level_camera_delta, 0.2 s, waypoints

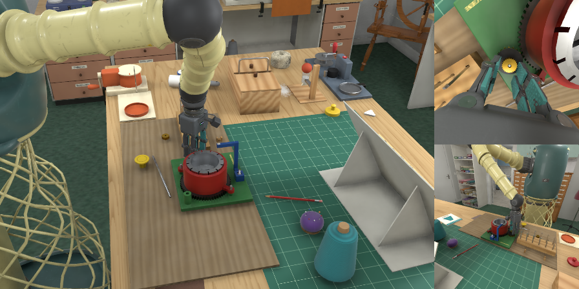R -68 850 1145, 0 100 0, -54 0 -84, 33. Base. Camera 919, 0 58 81, 100 0 0

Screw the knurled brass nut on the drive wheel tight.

R498500495500462500500 B500500500
